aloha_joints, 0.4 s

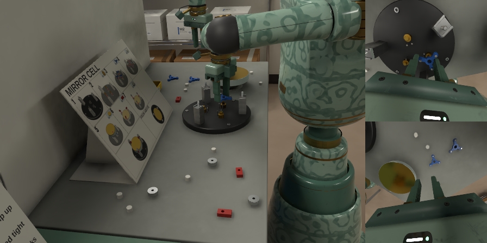R joints 103 73 -99 122 -123 106 -30, 385 -334 157, 0 0 -100, 72 -70 0, 27. L joints 93 6 -105 106 110 -91 83, 344 -32 66, 1 0 -100, -71 -71 -1, 37. Torso joints 369. Base. Camera 492 1087 587, -1 -88 -48, -100 5 -8
[1.628, 0.102, -1.837, 1.848, 1.918, -1.583, 1.451, 0.34, 1.789, 1.272, -1.723, 2.128, -2.140, 1.843, -0.528, 0.24, 0.369, 0.000, 0.000, 0.000]

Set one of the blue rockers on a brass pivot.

[1.600, 0.104, -1.840, 1.826, 1.896, -1.576, 1.400, 0.00, 1.789, 1.272, -1.723, 2.128, -2.140, 1.843, -0.528, 0.24, 0.369, 0.000, 0.000, 0.000]
